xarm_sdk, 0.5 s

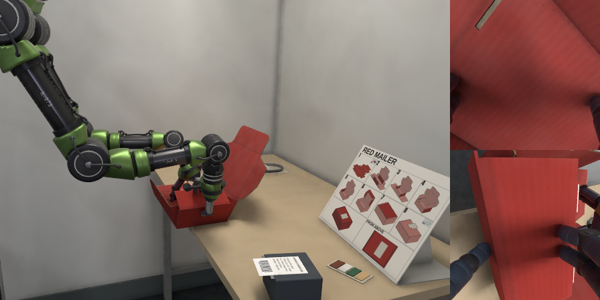R 582 -118 89, -2 73 -68, -2 68 73, 67, tips 0 -43 146, 12 41 146, -12 42 147. L 593 72 16, 0 1 -100, 64 -77 0, 126, tips 0 75 145, 12 -74 146, -12 -73 146. Base. Camera 234 -1253 553, 34 91 -24, 94 -35 2
right.set_servo_cartesian([582.0, -117.8, 89.3, 132.7, 0.0, -178.3])
right.set_gripper_position(451)
right.move_thumb(0.0, -42.7, 145.5)
right.move_index(11.5, 40.8, 146.1)
right.move_middle(-11.5, 41.7, 146.9)
left.set_servo_cartesian([592.7, 72.4, 15.9, -179.8, -0.3, 39.8])
left.set_gripper_position(850)
left.move_thumb(0.0, 75.3, 145.4)
left.move_index(11.5, -74.0, 146.4)
left.move_middle(-11.5, -73.5, 146.1)
base.move(0.0, 0.0, 0.0)

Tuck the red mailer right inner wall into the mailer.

right.set_servo_cartesian([582.9, -112.4, 83.3, 136.5, 0.1, -178.3])
right.set_gripper_position(426)
right.move_thumb(0.0, -39.7, 145.5)
right.move_index(11.5, 40.8, 146.0)
right.move_middle(-11.5, 39.7, 145.9)
left.set_servo_cartesian([590.2, 71.5, 3.4, -180.4, 0.2, 39.8])
left.set_gripper_position(787)
left.move_thumb(0.0, 73.7, 145.6)
left.move_index(11.5, -66.7, 149.4)
left.move_middle(-11.5, -61.1, 150.7)
